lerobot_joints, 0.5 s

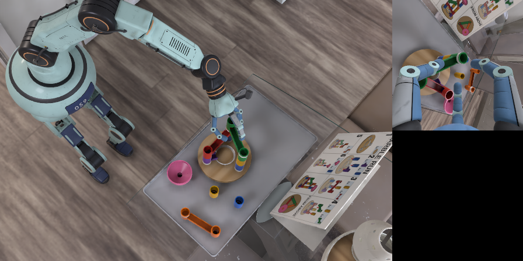R joints -25 31 93 106 -33 -19, 636 176 984, 68 -21 -71, 7 -93 35, 58, tips 0 -37 147, 32 18 147, -32 19 147. Torso joints 252. Camera 863 -337 2277, -24 31 -92, 79 61 1
{"j1.pos": -25.4, "j2.pos": 30.7, "j3.pos": 92.8, "j4.pos": 106.4, "j5.pos": -33.3, "j6.pos": -18.9, "grip.pos": 41, "thumb_x.pos": 0.0, "thumb_y.pos": -37.3, "thumb_z.pos": 146.6, "index_x.pos": 31.6, "index_y.pos": 18.2, "index_z.pos": 146.6, "middle_x.pos": -32.2, "middle_y.pos": 18.8, "middle_z.pos": 146.8, "t1.pos": 252.1}

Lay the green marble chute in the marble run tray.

{"j1.pos": -27.8, "j2.pos": 32.5, "j3.pos": 90.6, "j4.pos": 108.3, "j5.pos": -37.4, "j6.pos": -17.3, "grip.pos": 41, "thumb_x.pos": 0.0, "thumb_y.pos": -38.0, "thumb_z.pos": 146.7, "index_x.pos": 31.7, "index_y.pos": 18.3, "index_z.pos": 146.6, "middle_x.pos": -32.9, "middle_y.pos": 18.9, "middle_z.pos": 146.9, "t1.pos": 252.1}
